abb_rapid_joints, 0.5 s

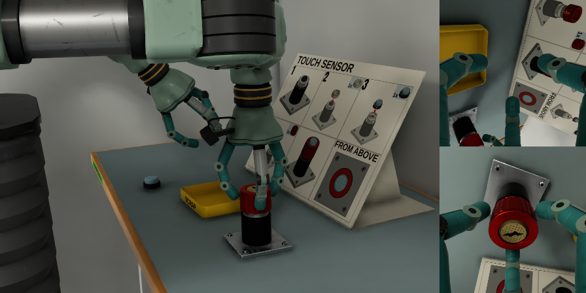R joints 90 19 -101 88 -118 94 142, 526 -62 91, 0 0 -100, 20 98 0, 55, tips 0 -35 147, 31 18 147, -31 18 147. L joints 89 48 -101 128 -164 91 105, 533 199 143, 62 -2 -78, 58 69 44, 60, tips 0 38 146, 33 -19 147, -33 -19 147. Torso joints 411. Base. Camera 191 -865 409, 31 91 -26, 94 -34 -4
T_ROB_R: MoveAbsJ [90.4,19.0,-101.0,88.2,-117.7,94.3,142.2], vmax, fine, tool0;
T_ROB_R: g_MoveTo 55.4;
T_ROB_R: Set_thumb [0.0,-35.3,146.9];
T_ROB_R: Set_index [31.1,18.2,146.6];
T_ROB_R: Set_middle [-31.0,17.8,147.0];
T_ROB_L: MoveAbsJ [89.3,47.9,-101.1,127.9,-163.7,90.7,104.8], vmax, fine, tool0;
T_ROB_L: g_MoveTo 60.0;
T_ROB_L: Set_thumb [0.0,38.2,146.4];
T_ROB_L: Set_index [32.7,-19.1,146.5];
T_ROB_L: Set_middle [-32.8,-19.2,146.5];
Set_torso [411.3];
Set_base [0.0,0.0,0.0];

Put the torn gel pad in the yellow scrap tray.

T_ROB_R: MoveAbsJ [92.2,18.5,-103.7,87.9,-114.7,91.8,117.6], vmax, fine, tool0;
T_ROB_R: g_MoveTo 31.1;
T_ROB_R: Set_thumb [0.0,-13.5,139.6];
T_ROB_R: Set_index [5.9,3.4,136.4];
T_ROB_R: Set_middle [-4.6,3.0,135.6];
T_ROB_L: g_MoveTo 60.7;
T_ROB_L: Set_thumb [0.0,38.4,146.4];
T_ROB_L: Set_index [32.7,-19.3,146.1];
T_ROB_L: Set_middle [-32.8,-19.4,146.1];
